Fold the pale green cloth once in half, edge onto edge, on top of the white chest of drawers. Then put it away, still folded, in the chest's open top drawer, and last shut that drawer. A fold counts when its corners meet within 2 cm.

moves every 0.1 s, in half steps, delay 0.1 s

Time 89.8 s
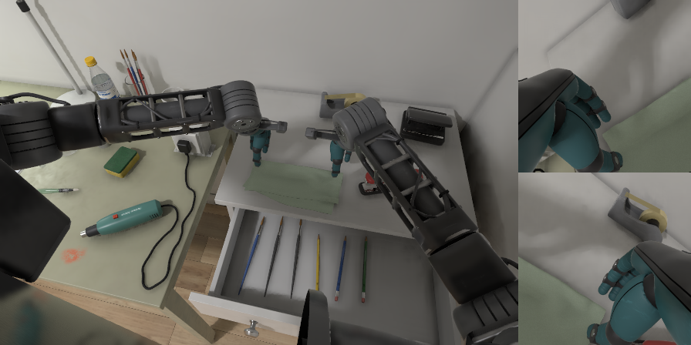C554 R542654364497599487522513597040t515520624i521574625m504575625r488575622e568598261 L497652374496599485479485404040t515481624i521426625m504425625r488425622e407583329

R498536507524500495500 L509538510527502494500
R498536501513500496500 L502538501517502495500
R499536498506500498500 L499538498e504510493
R499530498 L499530498
R501524496 L499522496
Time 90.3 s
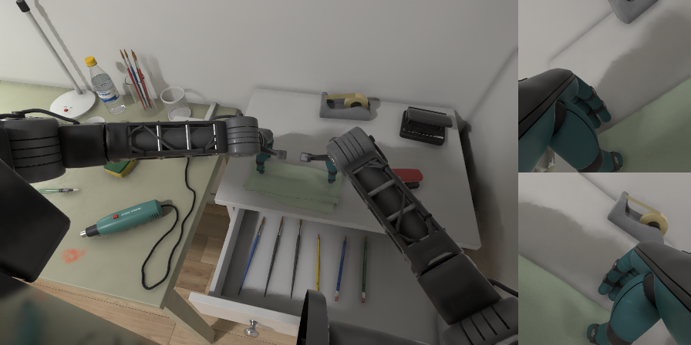C554 R542664365500600498522502598040t515520624i521574625m504575625r488575622e566601257 L498662376500600498478498403040t515481624i521426625m504425625r488425622e408587326

R499512498 L501514496
R499510498
hold
Rt501505500i500495500m500496500r500495500 Lt501494500i500504500m500504500r500505500
hold
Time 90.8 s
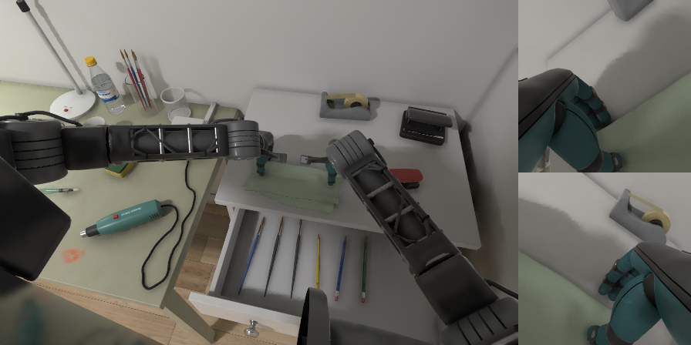C554 R542664366500600499522501598040t514518624i521573625m504574625r488574622e565601257 L498663375500600498478498403039t514481624i521427625m504427625r488426622e409587325

Ri500495500m500496500r500495500 Lm500505500r500505500
Rt501504500i500495500m500496500r500495500 Lt501495500i500504500m500504500r500505500
Rt501504500i500495500m500496500r500495500 Lt501495500m500504500r500505500
Rt501504500i500494500m500496500r500495500 Li500504500m500504500r500505500
Rt501504500i500494500m500496500r500495500 Lt501495500i500504500m500504500r500505500
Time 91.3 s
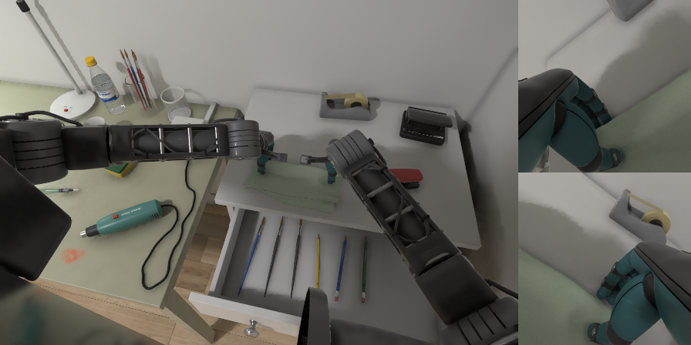C554 R542664366500600499522501598030t514521624i521566626m504567625r488565622e565602257 L499663375500600498477498403028t514476625i521432625m504434625r488434622e409587325

Rt501505500i500494500m500496500r500495500 Lt501495500m500504500r500505500
Ri500494499m500496500r500495500 Lt501494500i500504500m500505500r500505500
Rt500499500i500493499m500496500r500495500 Lt501494500i500504500m500505500r500505500
Ri500494500m500496500r500495500 Lt501494499i500504500m500505500r500505500
Rm500495500r500495500 Lt501493499i500504500m500505500r500505500
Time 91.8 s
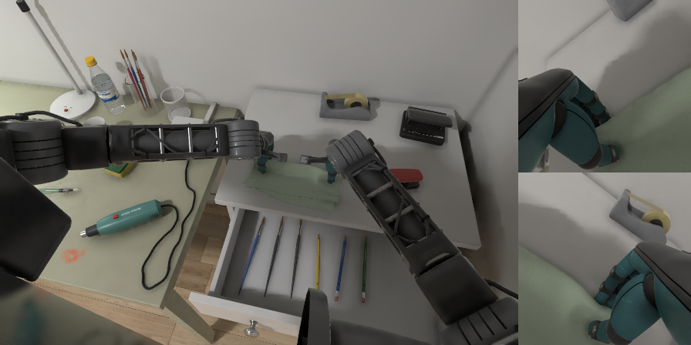C554 R542664366499600499522502598021t515523624i521557625m504561625r488558622e565602257 L499663375500600498477498403017t514472625i521438625m504441625r488442622e409587325

Ri500495500m500495500r500495500 Li500504500m500505500r500505500
Ri500494499m500495500r500495500 Li500505500m500505500r500505500
Ri500494499m500495500r500495500 Lt500496500i500505500m500505500r500505500
Ri500495499m500495500r500494500 Lt500496500i500506500m500506500r500505500
Rm500495500 Lt500495500i500506499m500506499r500505500
